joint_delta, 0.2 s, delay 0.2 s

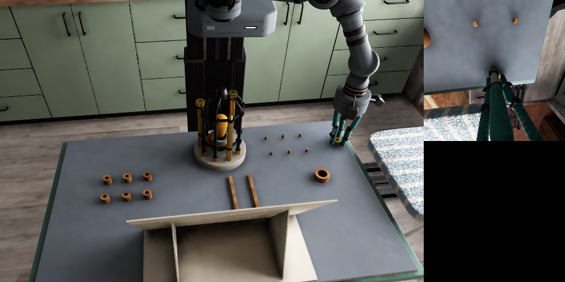R joints -3 -61 72 78 -9 34 103, 403 396 27, 0 0 -100, -73 -68 0, 24. Torso joints 877. Base. Camera 1279 -61 863, -72 3 -69, 3 100 1

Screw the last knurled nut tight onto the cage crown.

R505494475515497512498495
